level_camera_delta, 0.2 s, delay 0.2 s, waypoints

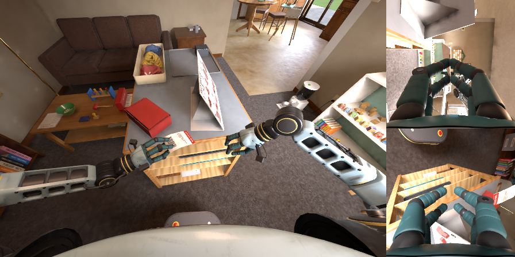R 152 461 250, -50 86 7, -86 -50 -5, 12, tips 18 -14 131, 19 14 131, -19 14 131, -19 -14 131. L -95 429 250, 86 0 51, 0 -100 0, 0, tips 18 4 130, 19 -7 130, -19 -6 130, -19 5 130. Base. Head -3 53. Camera 1418, 0 80 61, 100 0 0

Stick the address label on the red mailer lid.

R501500499500500500499t500500500i500500500m500500500r500500500 L500500499499500501501t500482490i500528481m500524485r500479487 B496556485 E505499
